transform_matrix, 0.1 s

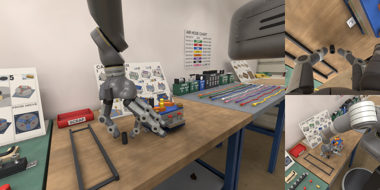R 326 358 41, -2 -4 -100, -41 -91 5, 31, tips 0 -28 175, 30 125 157, 0 26 178, -30 125 157. Base. Camera -57 367 241, 96 -19 -22, -21 -98 -6
matrix: 0.913 -0.406 -0.024 0.326 -0.407 -0.912 -0.045 0.358 -0.003 0.051 -0.999 0.041; gripper: 0.031; thumb: 0.000 -0.028 0.175; index: 0.030 0.125 0.157; middle: 0.000 0.026 0.178; ring: -0.030 0.125 0.157
base: 0.000 0.000 0.000

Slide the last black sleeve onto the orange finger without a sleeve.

matrix: 0.913 -0.407 -0.023 0.326 -0.407 -0.912 -0.043 0.357 -0.003 0.048 -0.999 0.036; thumb: 0.000 -0.027 0.175; index: 0.030 0.124 0.157
